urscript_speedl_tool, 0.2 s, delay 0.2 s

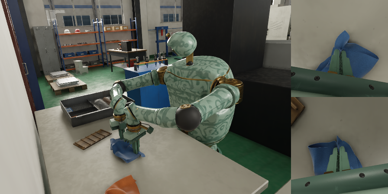R -165 555 939, 1 100 0, 93 -1 37, 3. L -82 556 813, -1 100 1, -64 0 -77, 4. Base. Camera 570, -2 32 95, 100 7 0

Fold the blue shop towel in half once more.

speedl(in_tool([0.004, -0.005, -0.088, -0.01, 0.00, -0.08]), a=5) # right
rq_move(255) # right
speedl(in_tool([0.005, 0.001, -0.090, -0.04, 0.01, 0.04]), a=5) # left
rq_move(248) # left
set_base([0.000, 0.000, 0.00])
